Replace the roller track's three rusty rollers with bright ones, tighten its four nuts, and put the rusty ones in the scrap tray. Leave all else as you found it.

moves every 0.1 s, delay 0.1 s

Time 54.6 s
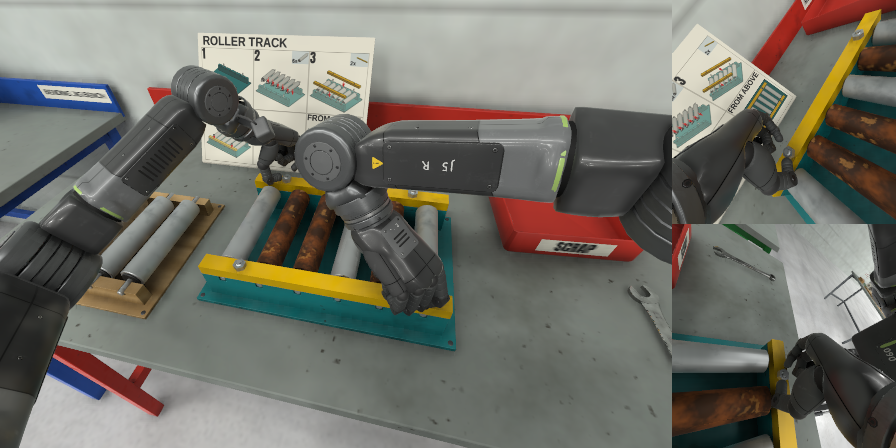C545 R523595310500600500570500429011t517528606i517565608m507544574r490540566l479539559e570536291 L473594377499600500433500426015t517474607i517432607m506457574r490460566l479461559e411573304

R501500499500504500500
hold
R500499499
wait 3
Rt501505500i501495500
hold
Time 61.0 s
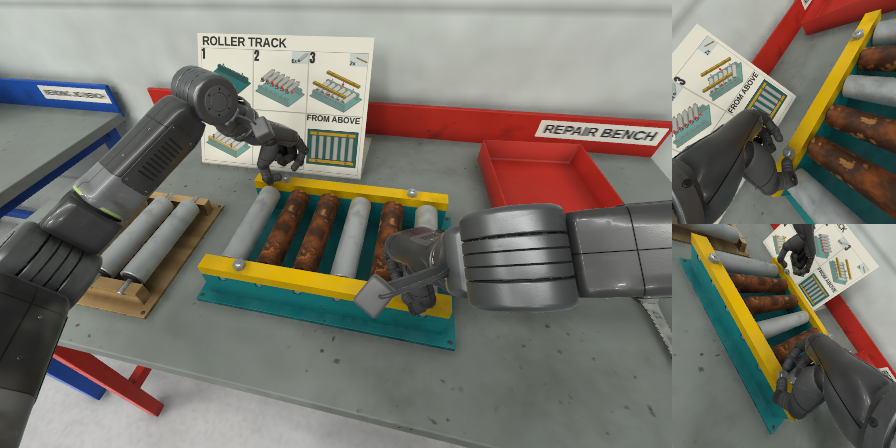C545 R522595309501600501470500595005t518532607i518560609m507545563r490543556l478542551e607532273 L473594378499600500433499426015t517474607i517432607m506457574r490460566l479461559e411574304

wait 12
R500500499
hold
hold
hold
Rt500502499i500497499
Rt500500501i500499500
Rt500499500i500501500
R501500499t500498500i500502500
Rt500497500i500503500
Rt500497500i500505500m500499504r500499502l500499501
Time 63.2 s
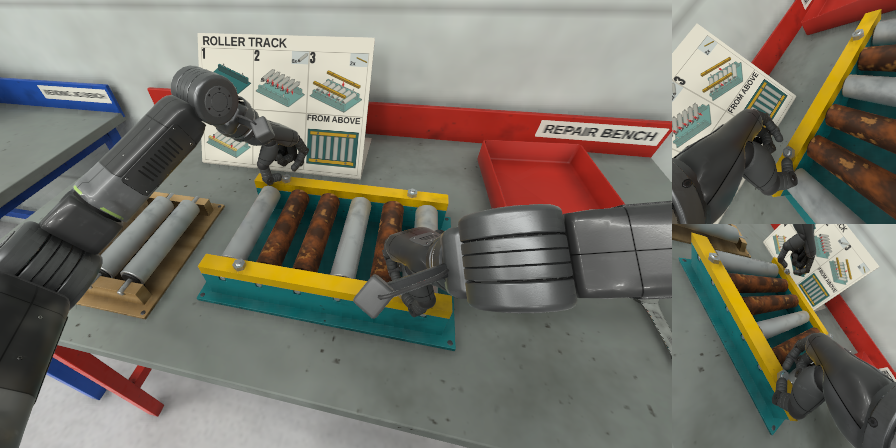C545 R522595309501600501470500595007t518531607i518561609m507545563r490543556l478542551e607532273 L473595378499600500433499426015t517474607i517432607m506457574r490460566l479461559e411574304

Rm500499506r500498506l501498505
Ri499502499m500500506r500499505l500499503
Rm499500506l501499505
Rm499500505r500500502l500499504
Rr500500502
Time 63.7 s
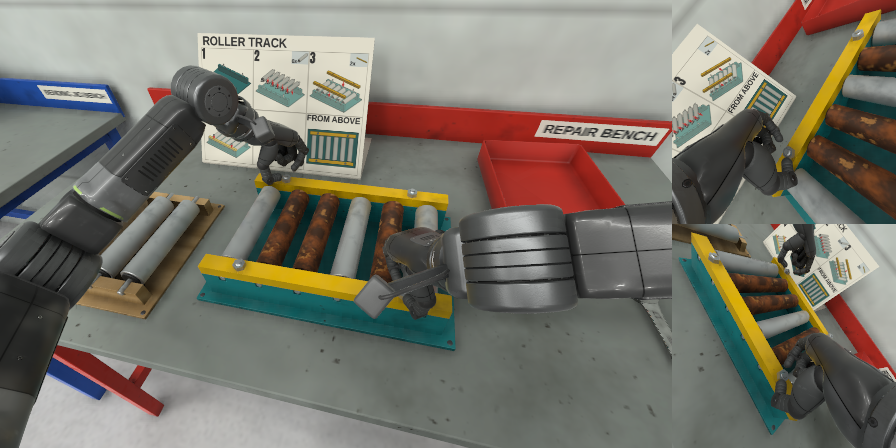C545 R522595309501600501470500595011t518528607i517565608m506544571r490541561l479540556e607532273 L473594378499600500433500426015t517474607i517432607m506457574r490460566l479461559e411574304

Rm500500502r500500502l500500502
Rr500500502
Rr500500502l501500501
hold
Rr500499501
Rr500499501
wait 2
R502501499500500501500t500498499i500502500
R503502498500503502500
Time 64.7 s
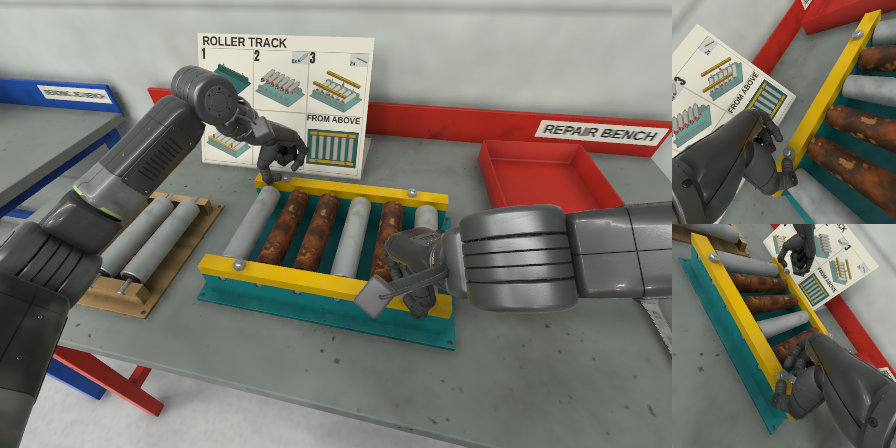C545 R522595309501600501470500595012t518528607i517565608m506543574r490540566l479539560e607532273 L473594378499600500433500426015t517474607i517432607m506457574r490460566l479461559e411574304

R503502498500519501500
R502500498500537500500
R499499498500546500500
R498499498500548500500e454493525
R499499498500548500500e453489520
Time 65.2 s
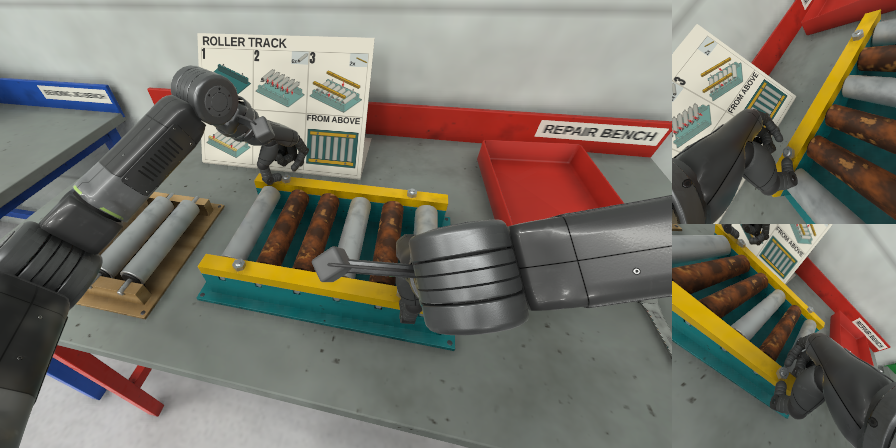C545 R523596309499600500521500598014t518526606i517567608m506544574r490540566l479539560e598532279 L473594378499600500433499426015t517474607i517432607m506457574r490460566l479461559e411574304

R500499498500549499500e452483515
R500499497500549499500e453480510 Le501501501
R500500497500549499500e456479506 Le501505503
R500499499500549499500e462484503
R500497500500549500500e466484500
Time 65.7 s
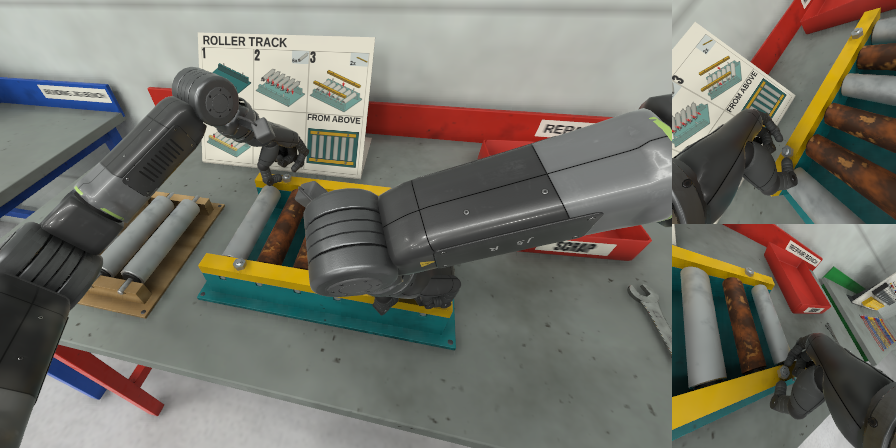C545 R523596309500600500589500546014t518526606i517567608m506544574r490540566l479539560e575523286 L473595377499600500433499426015t517474607i517432607m506457574r490460566l479461559e411574304

R500499498500548500500
R499499499500548500500e487513507
R499501499500547500500
R500501500500547500500
R500499500500547500500
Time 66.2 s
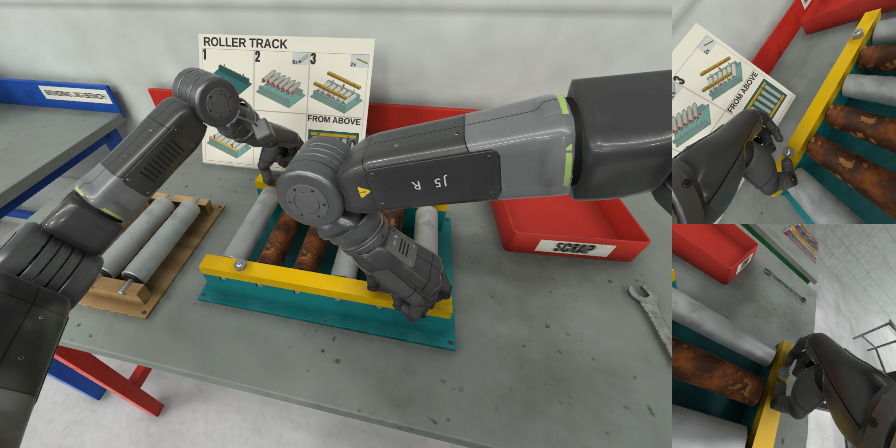C545 R522597309500600500592500462014t518526606i517567608m506544574r490540566l479539560e565524288 L473595378499600500433499426015t517474607i517432607m506457574r490460566l479461559e412574304

R500500499500548501500
R500500500500548501500
R501500500500545500500
R501499500500528500500
R501499499500511500500
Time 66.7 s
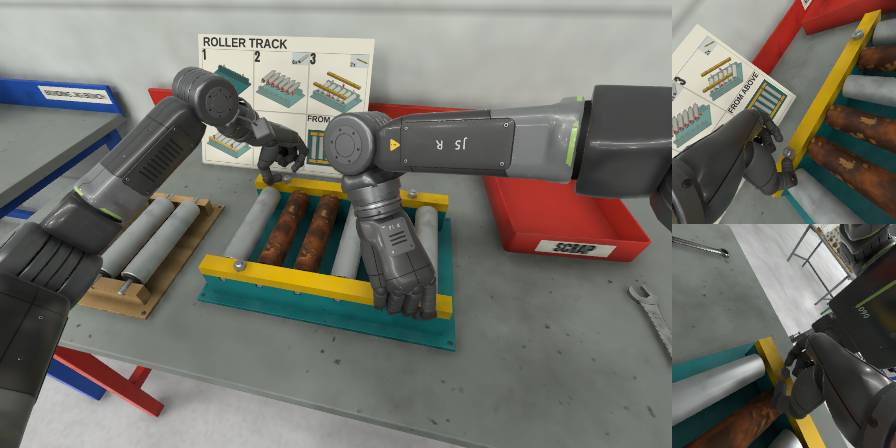C545 R523597309500600500534500406014t518526606i517567608m506544574r490540566l479539560e569530289 L473595378499600500433500426015t517474607i517432607m506457574r490460566l479461559e411574304

hold
Rt500502500i500497500
Rt499505500i500495500
Rt500504500
Rt500503500i501495500
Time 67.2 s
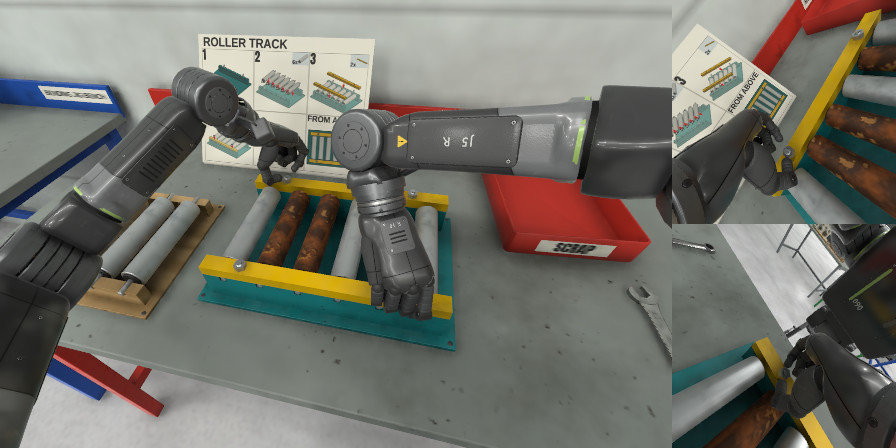C545 R523597309500600500530499405010t517529606i518564608m506544574r490540566l479539560e571530289 L473595378499600500433500426015t517474607i517432607m506457574r490460566l479461559e411574304

Rt500502500i501495500
Rt500502500i501495500
Rt500498500i500499499
Rt500501499i500497498m500500499r500500499l500500499
Rt500504498i500495497m500500497r500500497l500500497
Ri501494497
Rt500505498i501493497m500500497r500500497l501500497
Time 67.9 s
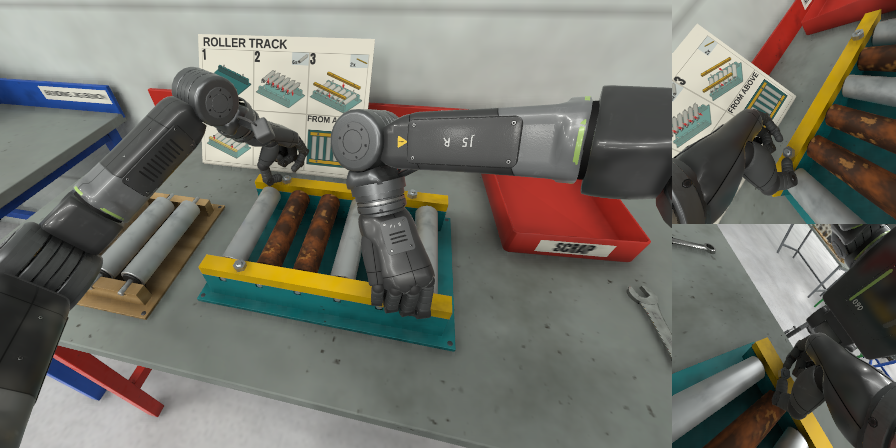C545 R523597309500600500531500405006t517531606i518560608m506544573r490540565l479539558e571530289 L473595378499600500433500426015t517474607i517432607m506457574r490460566l479461559e411574304

R500499499500497500500m500500497r500500497 Lt500499500
R501499499500480500500m500500497r500500497l500500498 L500499498
R501498498500463500500m500500497r500500497l500500498 L499500497500502500500
R501498498501454500500m500500497r500500497l500500498 L499500497500512500500
R502498498501452500500 L500500498500522500500
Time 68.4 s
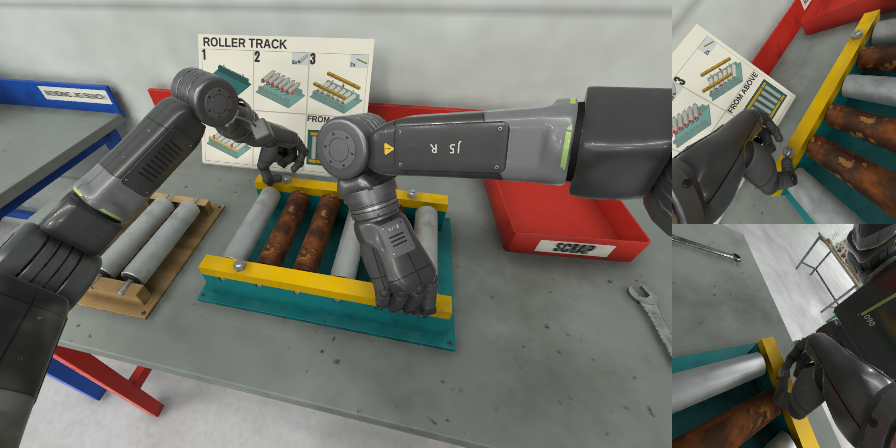C545 R523597309500600500555500416004t518533606i518560608m506544568r490540560l479540554e568530290 L473595377499600500432499427015t517474607i517432607m506457574r490460566l479461559e411574304

R502498498500451500500t500504498m500500497r500501498l500501498 L502499499500528500500
R502499498500452500500e496483495 L502499499500529500500
R502499498500452500500e497475491 L501499499500529500500
R502498498500452500500m500501499r499501499l500501499 L500499499500528500500
R502498499500452500500 L501500499500528500500
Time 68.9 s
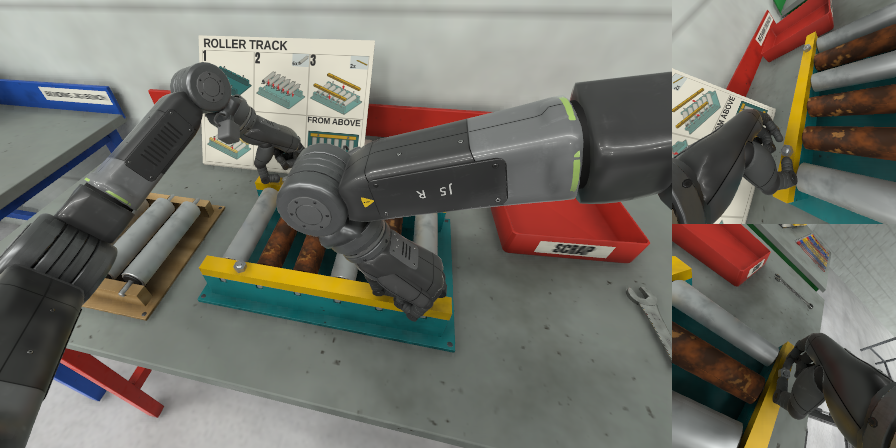C545 R523598309500600500599500488004t518533606i518560608m506544564r491541557l479541552e565523287 L473596378499600500406499465015t517474607i517432607m506457574r490460566l479461559e417572307

R502498500500453500500e518489492 L502500499500529500500
R502499499500453500500r500502499 L502500499500529501500
R501498499501452500500e531500492 L501500499501527501500
R501498499501452500500 L501500499501517500500
R501499500500452500500 L501501499500507500500
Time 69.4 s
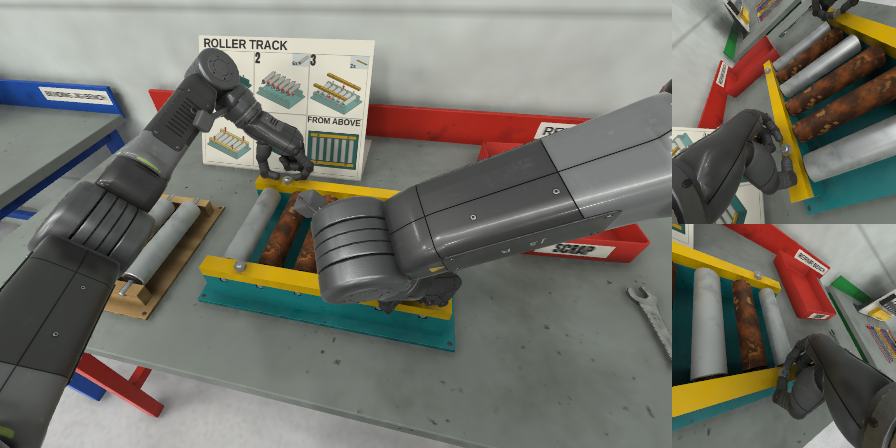C545 R523597309500600500573500568005t518533606i518560608m506545563r490543556l478541551e576518283 L474597378499600501401499516015t517474607i517432607m506457574r490460566l479461559e431564313

R501498500500452500500 L500500499
R501498499500452501500 L500500499
R501499499500452501500e546509477
R501499499500456500500
R500498499501471500500 L500499498
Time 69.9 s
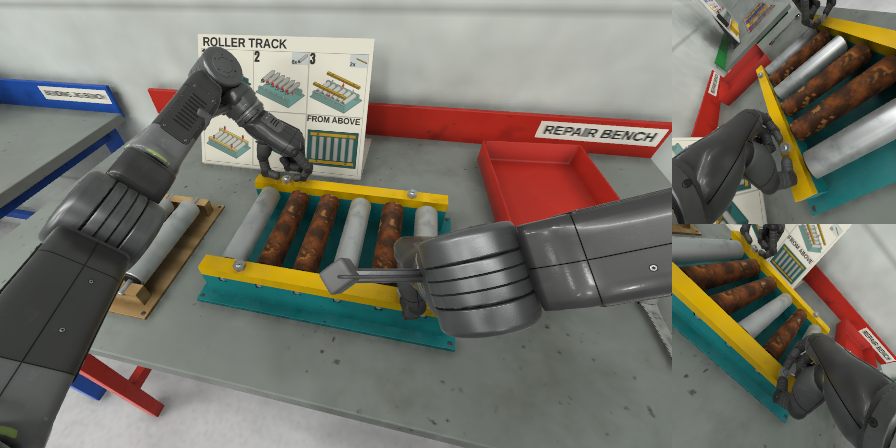C545 R523597309500600500494500600005t518533606i518560608m506545563r490543556l478541551e599521274 L474597378500600500402499522015t517474607i517432607m506457574r490460566l479461559e433563314

hold
hold
hold
hold
hold
hold
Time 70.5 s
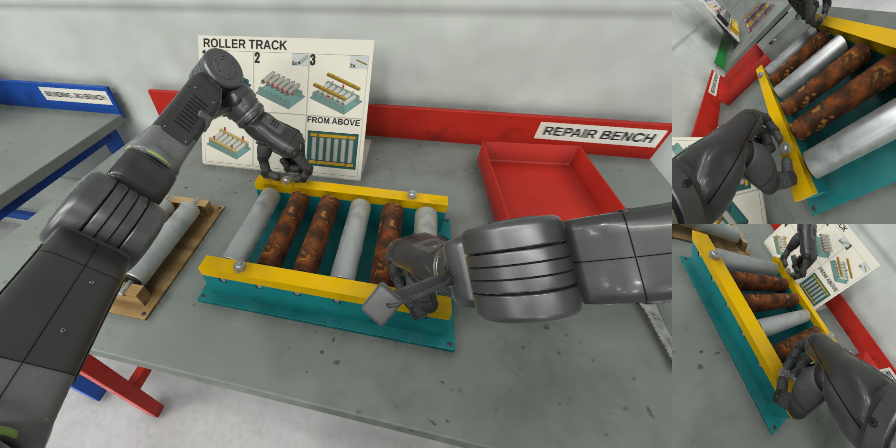C545 R523597309500600501469499595005t518533606i518560608m506545563r490543556l478541551e605522271 L474598379499600501402499522015t517474607i517432607m506457574r490460566l479461559e433563314

hold
hold
L500498497
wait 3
Rt500502499i501496498 L501499498
Rt499500500i500499500
R501499499t500499500i500501500
R501499499t500498500i500501500
Rt500497499i500502499
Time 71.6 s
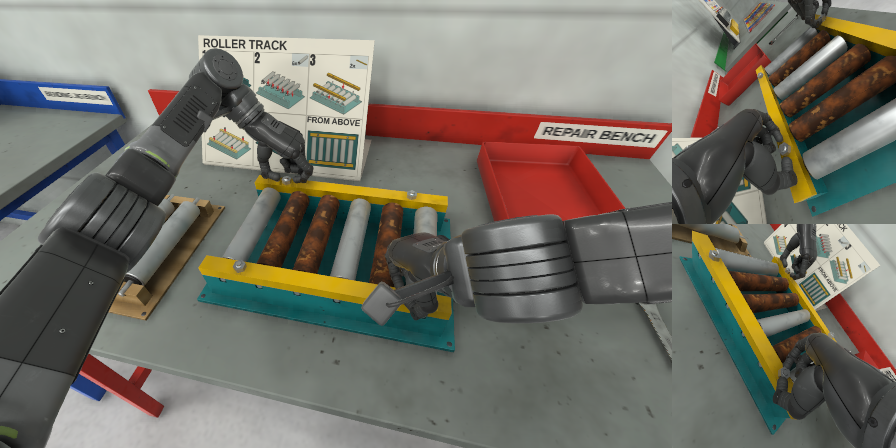C545 R523597309500600501469499595006t517532606i518561609m506545563r490543556l478541551e605522271 L474598378499600501402499522015t517474607i517432607m506457574r490460566l479461559e433563314

Rt500497500i500502500
Rt500496500i499506499m500499504r500498504l500500502
Rm500500506l500499503
Ri500503499m500500506r500498507l501498506
Rm500500506
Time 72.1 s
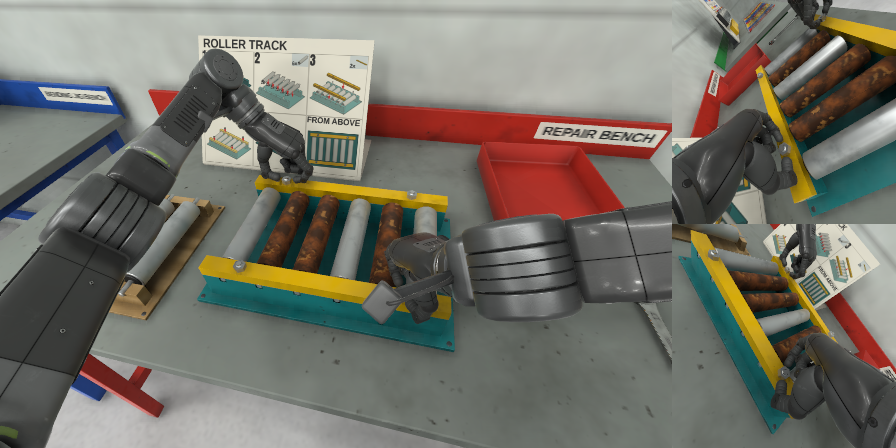C545 R523597309500600501469499595014t518527606i517568608m506544567r490541559l478541553e605522271 L474598378499600501402499522015t517474607i517432607m506457574r490460566l479461559e433563314

R500499499500510500500i500499500m500499505r500500503l500500503
R500500498499529500500r500500502l500500502 L501499498
R500500498500543500500r500500502l500500502e462490521 L501499498
R499499498500548500500m500500501 L500499498
R499498498500549500500r500500501
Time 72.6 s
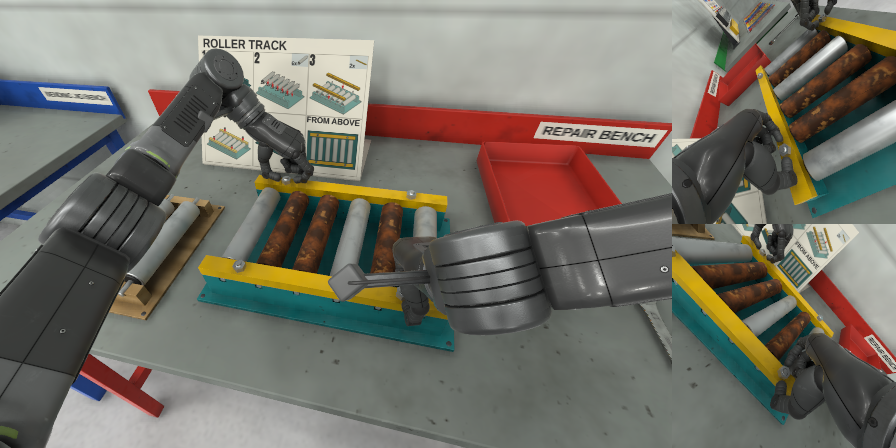C545 R523597309500600500495500600014t518527606i517568608m506543573r490540564l479540558e596521276 L474598378499600501402499522015t517474607i517432607m506457574r490460566l479461559e432564314

R500498497500548499500 Li500501501
R500499497500549499500e458500516
R500500498500549499500
R500500498500548500500
R500500498500548500500
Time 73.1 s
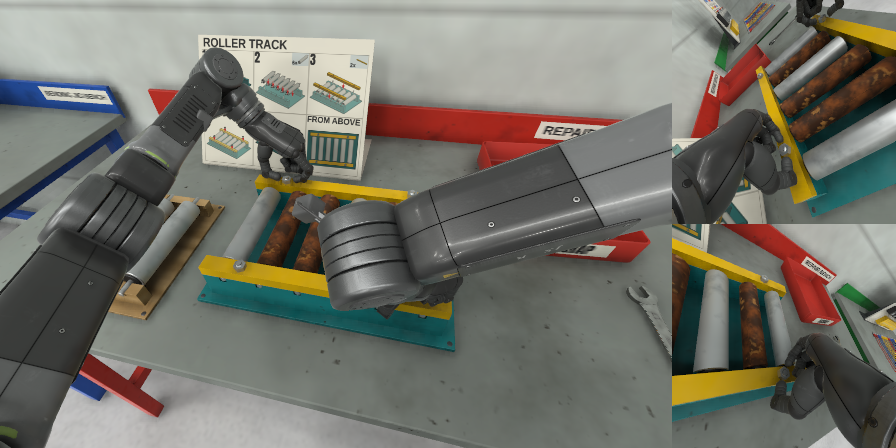C545 R523597309500600500579500561014t518527606i517568608m506543574r490540566l479539559e575520284 L474597378500600501402499522014t517473607i517433608m506457574r490460566l479461559e433563314

R500499499500548500500e476505506
R499499499500547500500 Li500499500
R499498499500547500500
R500498500500548500500
R500500500500548500500
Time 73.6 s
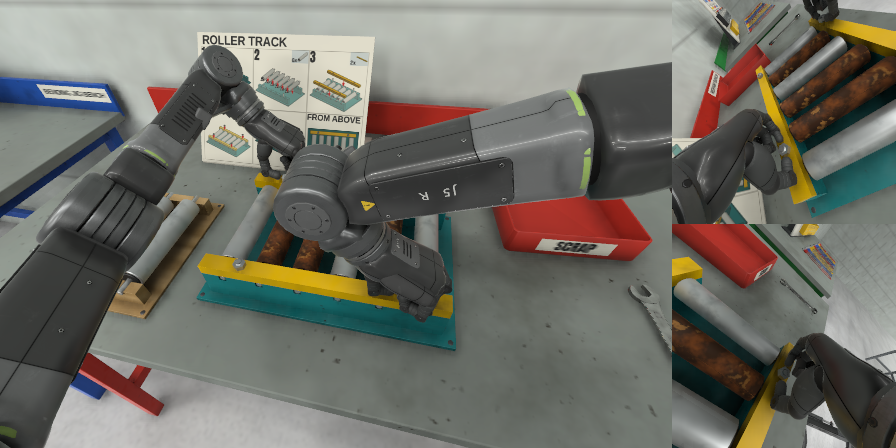C545 R523596309500600501598500478014t518527606i517568608m506543574r490540566l479539559e565523287 L474597378500600500402499522014t517473607i517432608m506457574r490460566l479461559e433563313

R500500499500548500500
R500500499500547501500
R500499500500548501500
R501499500500537500500
R501499500500518500500
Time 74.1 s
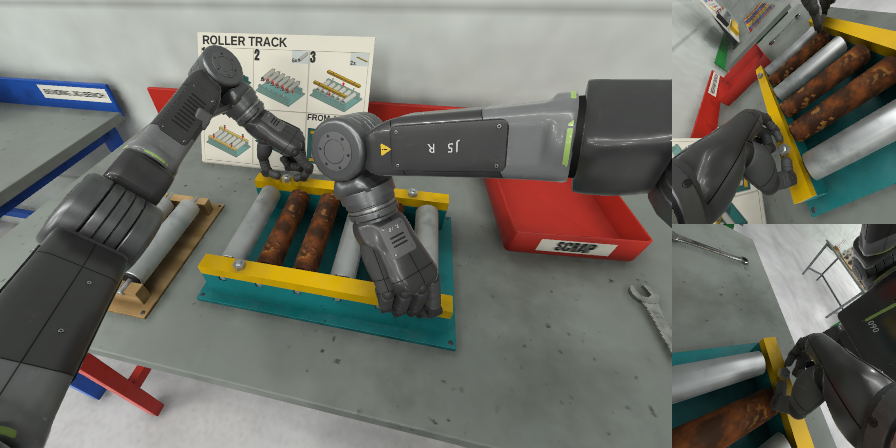C545 R522597309500600500554500416014t518527606i517568608m506543574r490540566l479539559e569529289 L474597378500600501402499522014t517473607i517432608m506457574r490460566l479461559e433563313

hold
hold
R501499499500500500500t500505500i501495500 Lt500495500i500505500
R501499499
Ri501495500 Li501505500
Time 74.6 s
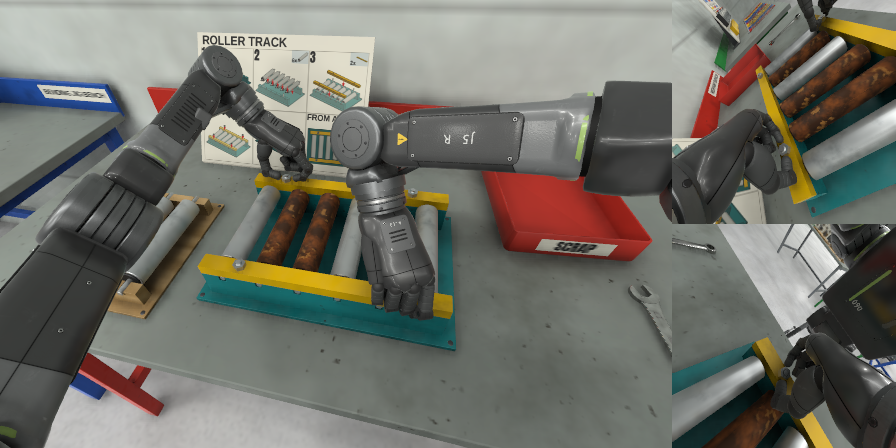C545 R523597309500600500531500405010t518529606i518565608m506543574r490540566l479539559e570529289 L474597378500600501402499522010t517471607i517435608m506457574r490460566l479461559e432563313

Ri500495500 Li501505500
Rt500501500i500495500 Li501505500
Rt500497500i500499500 Lt500504500i500503500
Rt500500499i500498498m500500499r500500499 Lt501500499i500502499
Rt500503498i501496497m500500497r500500497l500500497 Lt501497498i501503498m500500497r500500498l500500498
Rt500505498i501495497m500500497 Lt501494498i501505497r500500497l500500497
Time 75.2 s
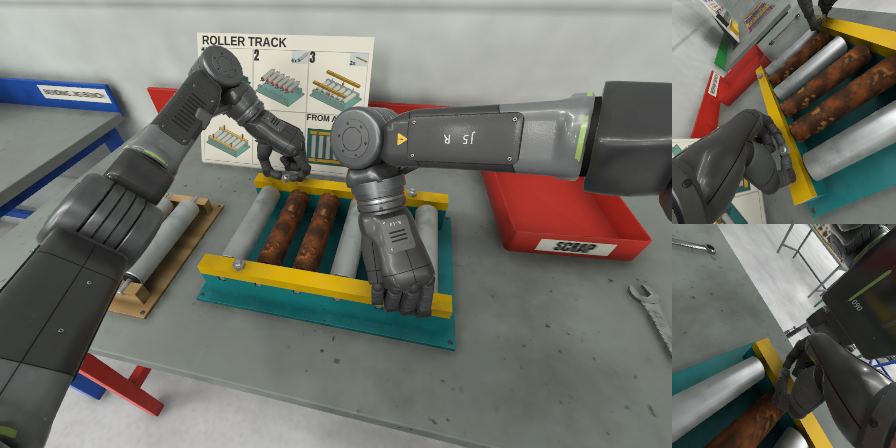C545 R522597309500600500531500405007t518530606i518561608m506543574r490540565l479539559e570529289 L474597378499600501402499522008t517471607i518440608m506457574r490460566l479461559e432563313

Rm500500497r500500497l501500497 Lt500496498m500500497r500500497
R501499499500491500500t500504499i501493498m500500497r500500497l501501498 L500498499500491500500t500495498i500507497m500500497r500500497l501500497
R501499498500475500500m500500497l501501498 L500498499501475500500i501507497m500500497r500500497
R501499498500462500500m500500497r500500497l500500498 L499499498501462500500m500500497r500500497l501499498
R501499498500456500500t500504498m500500497l500500498e487492499 L499499498500455500500m500500497r500500497l500500498e460520482
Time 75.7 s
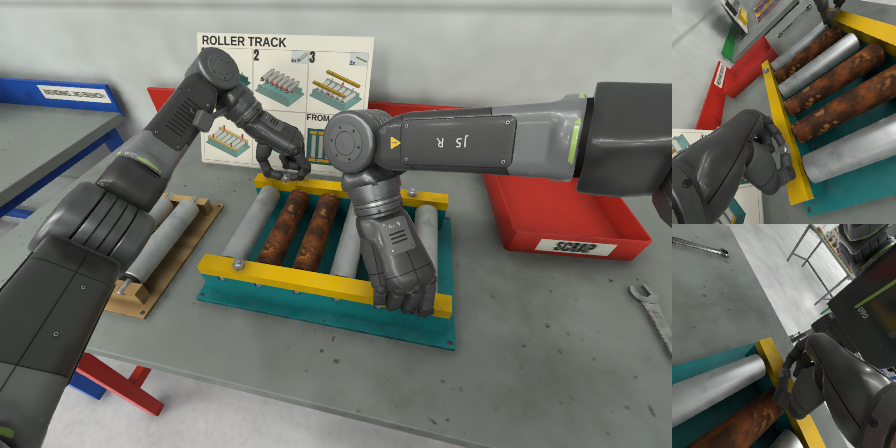C545 R522597309500600500539500408004t517533606i518560608m506543569r490540561l479540555e568529289 L474597378499600500401499512005t518468606i518440608m506456570r490460562l479461556e427567312

R502499498500452500500m500500497r500501497l500500498 L499499498500452500500m500500497l500500498
R502499498500451500500 L499499497500451499500m500500497r500499498l500500498
R502500499500452500500i501493497m500501498l500501498e499487495 L500499497500452499500e486506493
R502500499501452500500t500504498m500501498r499501499e501478491 L500499497500451500500m500499498r499499498l500499499
R502499499501452500500e505478490 L500499497501451500500
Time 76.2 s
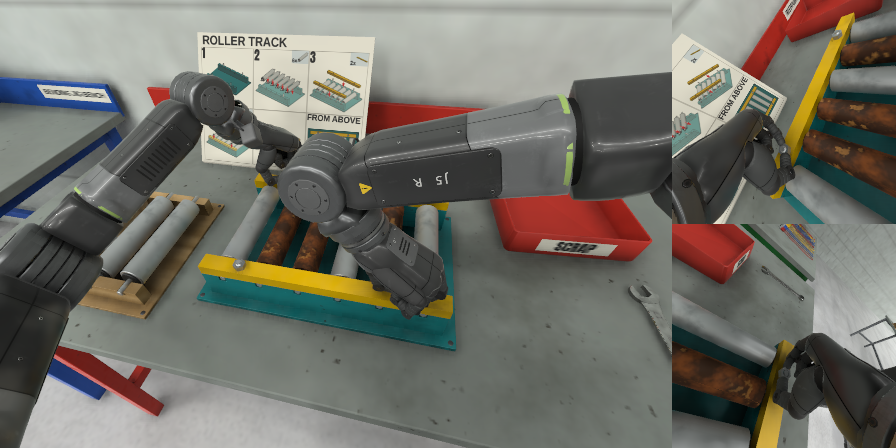C545 R523597309500600500597500475004t518533606i518560608m506544565r490541557l479541552e565524288 L473597377499600500429499430004t517467606i518439608m506456565r491459558l479460552e411574304

R503500499500452500500 L500500497501452500500
R503499499500453500500m500501499r500501499l500501500 L501499497500452501500m500499499r500498499l500499499
R502499499500452500500 L501500497500451501500e526498512
R502499499500452500500e533500492 L501500497500451501500
R502500499500452500500 L501500497500451500500
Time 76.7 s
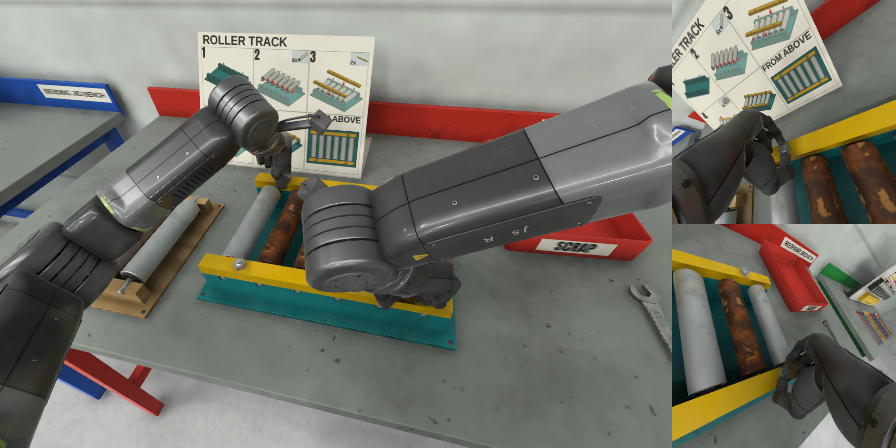C545 R523597309500600500582500558005t518533606i518560608m506545563r490543556l478542551e573516283 L473597376500600500508500400005t518467606i518439608m506455563r490458556l478459551e416575306

R502500499500454500500 L502500497500453500500
R501500499500459500500 L502500497500458501500e538494513
R501500499500462500500 L503500498499462501500e527472514
R501500499500462501500e537506482 L503501498499462501500e522450514
R501499499500459501500 L502500498499458501500e528442511
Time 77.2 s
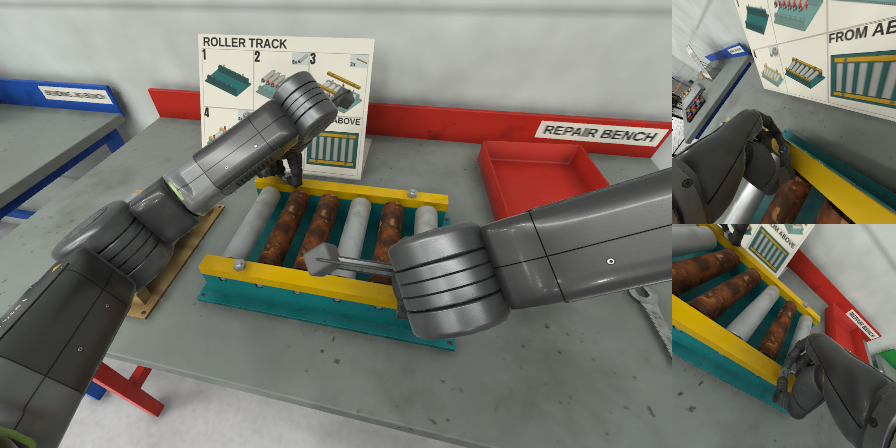C545 R523597309501600500516500599005t518533606i518560608m506545563r490543556l478542551e592518277 L474597375500600500576500436005t517467605i518439608m506455563r490457556l478459551e433570313

R501499499500464501500 L501499498500462501500e531455506
R501500499500480501500 L500499498500479500500
hold
L500499498
hold
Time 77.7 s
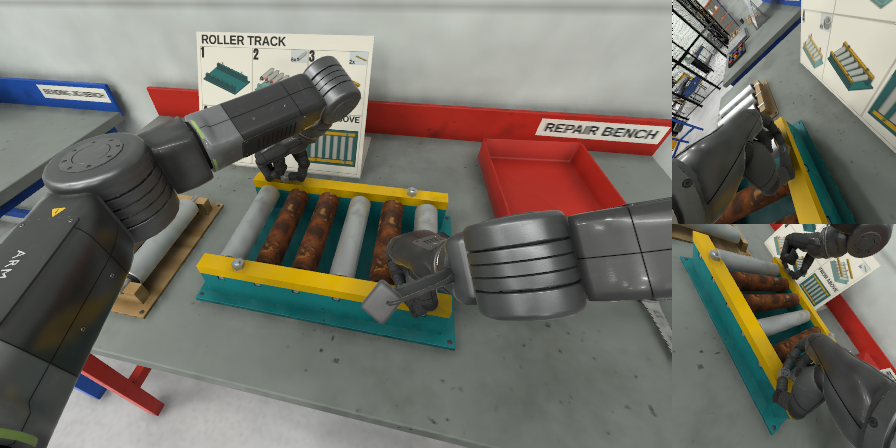C545 R523596309500600501468499595005t518533606i518560608m506545563r490543556l478542551e604520270 L474596375500600500598500478005t517467605i518439608m506455563r490457556l478459551e441552315

hold
hold
hold
Rt500502499i501496498 Lt500498500i500505498
Rt500501500i500499500 Lt500499500i500501500
Rt500499500i500501500 Lt500501500i500499500
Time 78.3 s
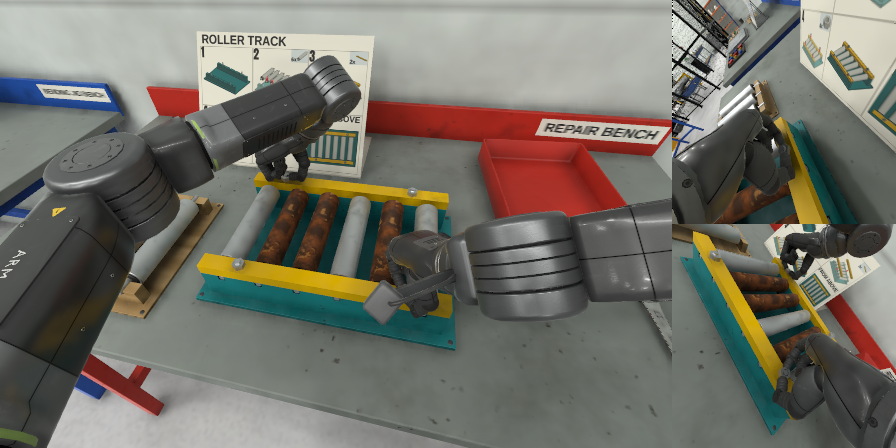C545 R523596309500600501468499595005t518533606i518560608m506545563r490543556l478542551e604520270 L474596375500600500598500478005t518467606i518439608m506455563r490457556l478459551e442552315

Rt500498500i500501500 Lt500502500i500498500
R501500499t500497501i500501500 Lt500503500i500498500
Rt500497500i500502500 Lt500503500i500497500
Rt499495500i499506499m500499504r500498502l500499501 Lt499504500i499494499m500501504r500502502l500501502
Ri499506499m500499506r500499504l501498505 Li499494499m500501506r500502506l500502505
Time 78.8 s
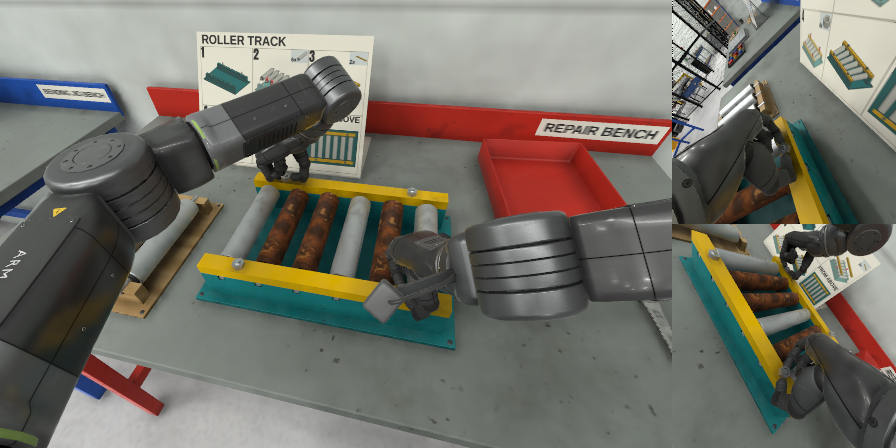C545 R523596309500600501469499595011t518529606i518564609m506545563r490543556l478542551e604520270 L474596375500600499598500478011t518471606i518436608m506455563r490458556l478459551e442552315

Ri499503499m500500506l500499503 Lt500502501i499497500m500500506r500500505l500501504
Rm500500506r500499506l501499505 Lt500501501m500500506r500500503l501502503
R500499499500509500500i500499500m500499505l500499504 L499498500500508500500i500501500m500501505r500500502l501501504e493494499
R500499498500527500500m500499504r500499505 L499498500500526500500m500501504r500500502
R499499497500542500500r500500502 L498499499500541500500i500501500r500500502
